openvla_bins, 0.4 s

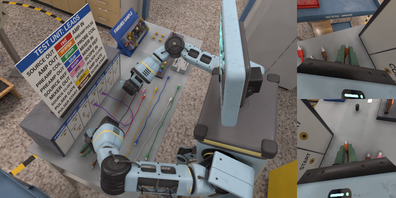R -125 -106 1254, -15 -21 97, 99 -2 14, 12. L -321 265 982, -67 69 30, -56 -72 41, 13. Base. Camera 1895, 10 -56 -82

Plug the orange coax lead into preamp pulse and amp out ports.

187 148 114 128 128 128 0 187 149 115 128 128 128 0 128 128 128
